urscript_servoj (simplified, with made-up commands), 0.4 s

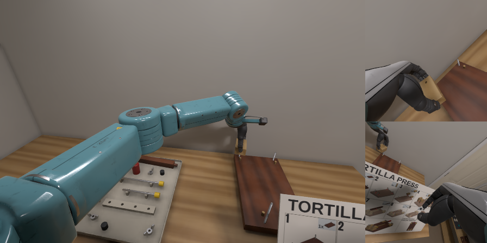R joints 95 47 -47 130 76 -115 70, 420 -201 303, 0 0 -100, 100 0 0, 7, tips 15 31 124, 15 63 125, 7 44 74. L joints 93 27 -83 55 61 -62 56, 721 236 124, 4 -16 -99, -94 -33 2, 65, tips 15 -7 124, 24 -87 125, 6 -87 125. Torso joints 293. Base. Head 40 28. Camera 144 58 516, 68 56 -47, 64 -77 0
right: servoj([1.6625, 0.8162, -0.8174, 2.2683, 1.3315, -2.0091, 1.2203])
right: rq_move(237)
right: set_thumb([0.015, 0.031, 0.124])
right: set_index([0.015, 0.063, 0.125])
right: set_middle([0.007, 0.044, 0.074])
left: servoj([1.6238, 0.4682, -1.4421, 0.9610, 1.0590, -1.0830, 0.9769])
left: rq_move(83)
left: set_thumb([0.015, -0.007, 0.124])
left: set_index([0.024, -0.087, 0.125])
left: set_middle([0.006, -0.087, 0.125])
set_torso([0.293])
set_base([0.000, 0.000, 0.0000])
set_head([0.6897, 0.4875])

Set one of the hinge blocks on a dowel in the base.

right: servoj([1.6612, 0.8184, -0.8158, 2.2686, 1.3325, -2.0072, 1.2193])
right: rq_move(236)
left: servoj([1.6085, 0.3237, -1.4623, 0.7516, 0.9699, -1.0913, 1.1160])
left: rq_move(122)
left: set_thumb([0.016, -0.028, 0.122])
left: set_index([0.023, -0.077, 0.125])
left: set_middle([0.006, -0.076, 0.123])
set_head([0.6919, 0.4874])
